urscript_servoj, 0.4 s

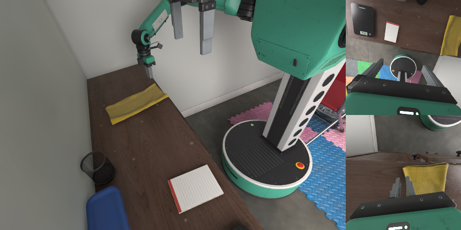R joints 110 63 -123 98 -84 71 19, 614 -426 879, 1 1 -100, -23 97 1, 15. L joints 130 25 -104 86 123 -96 59, 612 96 1214, 1 2 -100, 0 -100 -2, 110. Torso joints 589. Camera 782 423 1342, -22 -70 -68, -91 40 -12
servoj([1.9215, 1.0941, -2.1538, 1.7161, -1.4661, 1.2406, 0.3338]) # right
rq_move(221) # right
servoj([2.2705, 0.4328, -1.8131, 1.5077, 2.1462, -1.6763, 1.0311]) # left
rq_move(0) # left
set_torso([0.589])

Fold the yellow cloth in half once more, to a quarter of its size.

servoj([1.8854, 0.9998, -2.0884, 1.6122, -1.4208, 1.2829, -0.0975]) # right
servoj([2.2705, 0.4319, -1.8131, 1.5067, 2.1461, -1.6769, 1.0309]) # left
